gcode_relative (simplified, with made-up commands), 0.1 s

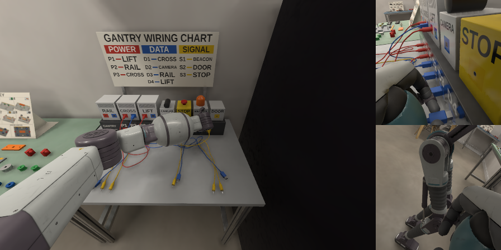R -24 -471 12, -4 0 -100, 2 100 0, 12, tips 24 36 133, 26 81 136, 8 54 93. L 862 50 44, 47 7 -88, 0 -100 -8, 3, tips 24 -41 133, 27 -72 136, 9 -56 78. Base. Head 0 37. Camera 203 0 606, 80 0 -60, 0 -100 0

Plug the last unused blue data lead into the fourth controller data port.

T1 G91 G1 X0.0 Y0.0 Z0.0 A0.0 B0.0 C0.0 S11.4
T2 G91 G1 X2.0 Y0.0 Z0.0 A0.0 B0.0 C0.0 S0.0
T2 M100 (thumb) 0.9 -1.1 -0.1
T2 M100 (index) 1.0 1.0 -1.0
